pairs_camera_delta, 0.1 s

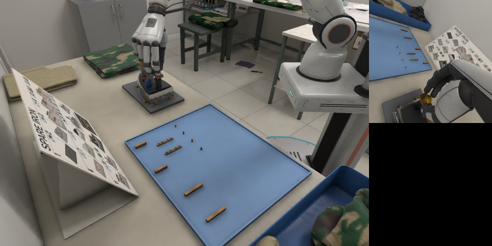R -104 -210 927, 0 81 58, -28 56 -78, 29, tips 21 42 176, 34 92 178, 9 91 178, -14 57 94, -30 55 85. Base. Camera 551, -2 -79 -61

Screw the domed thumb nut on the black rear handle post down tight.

position x=-1 y=+1 z=-1 rotation rx=+0.0 ry=+0.1 rz=+0.0 grip=-9 thumb thumb_x=+0 thumb_y=+4 thumb_z=+0 index index_x=+0 index_y=-5 index_z=+0 middle middle_x=+0 middle_y=-5 middle_z=+0 ring ring_x=+0 ring_y=+0 ring_z=+0 little little_x=+0 little_y=+0 little_z=+0 | base forward=+0 left=+0 turn_left=+0.0
